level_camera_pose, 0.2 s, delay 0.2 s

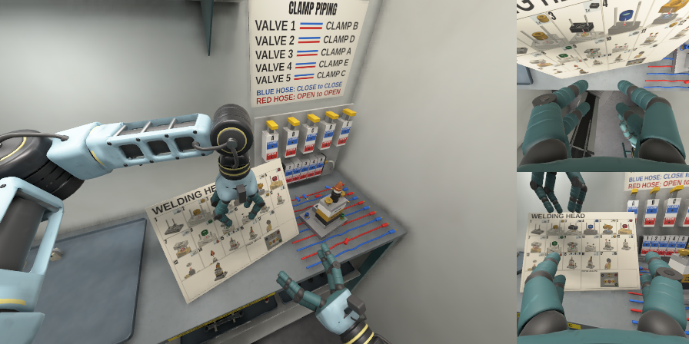R 113 454 205, -51 -7 86, 86 0 51, 112, tips 19 -66 131, 19 66 131, -19 66 131, -19 -66 131. L -49 351 284, -3 100 4, 93 1 36, 39, tips 19 28 131, 19 -28 131, -19 -28 131, -19 28 131. Base. Camera 1465, 0 62 78, 100 0 0
R528613301449493586586500551112t500500500i500500500m500500500r500500500 L488588321497600504593501536039t500500500i500500500m500500500r500500500 B500500500

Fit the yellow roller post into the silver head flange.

B462582502
